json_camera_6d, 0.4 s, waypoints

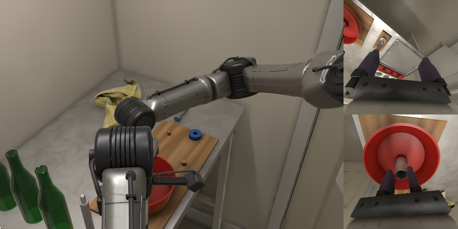R -84 144 899, 0 79 61, -98 -13 17, 31. L -62 189 573, 0 79 61, 3 61 -79, 94. Camera 769, 0 -79 -61
{"right": {"position": [-0.084, 0.144, 0.899], "rotation": [-0.219, 0.593, -0.775, -0.976, -0.133, 0.174], "gripper": 0.031}, "left": {"position": [-0.062, 0.189, 0.573], "rotation": [1.000, -0.019, 0.022, 0.029, 0.610, -0.792], "gripper": 0.094}}

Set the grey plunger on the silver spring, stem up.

{"right": {"position": [-0.082, 0.136, 0.903], "rotation": [-0.193, 0.597, -0.779, -0.981, -0.117, 0.153], "gripper": 0.037}, "left": {"position": [-0.062, 0.189, 0.573], "rotation": [1.000, -0.019, 0.021, 0.028, 0.610, -0.792], "gripper": 0.094}}
